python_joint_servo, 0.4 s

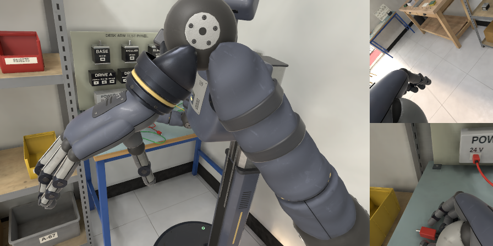R joints -9 16 17 104 -5 -51 86, 502 -465 17, 65 15 -75, 23 -97 0, 14, tips 14 27 124, 15 68 126, 7 43 74, -10 40 66, -21 39 60. L joints 4 83 44 112 88 -102 17, 389 470 441, 0 0 -100, -100 0 0, 96, tips 15 12 123, 21 -106 124, 4 -106 125, -13 -107 122, -28 -104 102. Torso joints 755. Base. Camera 360 731 666, -24 -86 -46, -97 22 9
right.servo_j([-0.154, 0.285, 0.302, 1.810, -0.095, -0.889, 1.500])
right.gripper.move(0.014)
right.move_thumb(0.014, 0.027, 0.124)
right.move_index(0.015, 0.068, 0.126)
right.move_middle(0.007, 0.043, 0.074)
right.move_ring(-0.010, 0.040, 0.066)
right.move_little(-0.021, 0.039, 0.060)
left.servo_j([0.062, 1.440, 0.770, 1.951, 1.537, -1.780, 0.294])
left.gripper.move(0.096)
left.move_thumb(0.015, 0.012, 0.123)
left.move_index(0.021, -0.106, 0.124)
left.move_middle(0.004, -0.106, 0.125)
left.move_ring(-0.013, -0.107, 0.122)
left.move_little(-0.028, -0.104, 0.102)
torso.move(0.755)
base.move(0.000, 0.000, 0.000)

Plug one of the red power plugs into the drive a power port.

right.servo_j([-0.151, 0.280, 0.301, 1.790, -0.103, -0.867, 1.503])
right.move_thumb(0.015, 0.026, 0.124)
right.move_ring(-0.010, 0.040, 0.065)
left.servo_j([0.061, 1.443, 0.768, 1.950, 1.538, -1.778, 0.295])
